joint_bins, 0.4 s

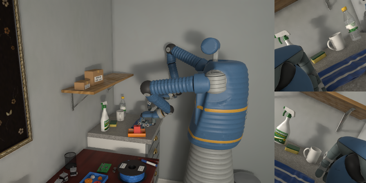R joints 121 22 -16 135 -33 77 3, 554 -381 990, 40 16 -90, 91 0 41, 28, tips 26 48 198, 37 102 200, 7 102 200, -22 102 194. L joints 84 -5 52 103 18 88 -45, 588 -154 891, 38 -11 -92, -93 0 -38, 0, tips 37 -70 129, 33 -69 195, 11 -70 120, -18 -65 107. Torso joints 408. Camera 128 1709 1637, 26 -94 -21, -96 -27 0

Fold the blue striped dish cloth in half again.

128 128 128 128 128 128 128 47 128 128 128 128 128 128 128 128 128 128 128 128 129 129 128 129 128 128 128 0 128 128 128 127 124 129 128 128 128 128 128 128 128
